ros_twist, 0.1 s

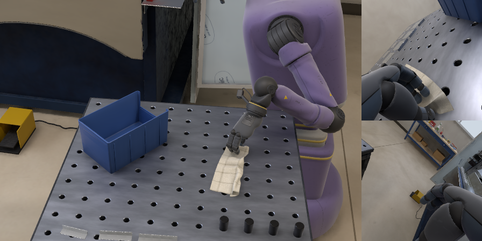R 412 37 1049, 0 0 -100, 100 0 0, 83, tips 17 -11 104, 26 92 107, 7 92 107. L 233 615 824, 4 4 -100, -42 -91 -5, 19, tips 17 -23 106, 26 -58 107, 7 -58 107. Camera 217 1809 1815, 13 -79 -60, -98 -18 2

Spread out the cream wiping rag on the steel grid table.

right_twist: {linear: {x: 0.000, y: 0.000, z: 0.000}, angular: {x: 0.00, y: 0.00, z: 0.00}}
right_gripper: {position: 0.083}
right_thumb: {thumb_x: 0.000, thumb_y: 0.000, thumb_z: 0.000}
right_index: {index_x: 0.000, index_y: 0.000, index_z: 0.000}
right_middle: {middle_x: 0.000, middle_y: 0.000, middle_z: 0.000}
left_twist: {linear: {x: 0.000, y: 0.000, z: 0.000}, angular: {x: 0.00, y: 0.00, z: 0.00}}
left_gripper: {position: 0.035}
left_thumb: {thumb_x: 0.000, thumb_y: 0.000, thumb_z: 0.000}
left_index: {index_x: 0.000, index_y: 0.000, index_z: 0.000}
left_middle: {middle_x: 0.000, middle_y: -0.012, middle_z: -0.002}
